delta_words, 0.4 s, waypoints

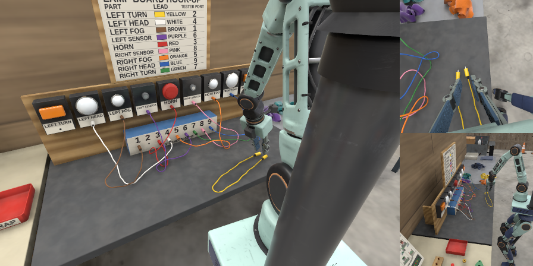R 246 481 675, 32 90 29, 67 0 -74, 28. Base. Camera 558, -1 52 86, 100 1 0

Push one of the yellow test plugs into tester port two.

R right 9 down 8 near 1 tipaway 0 B500500500
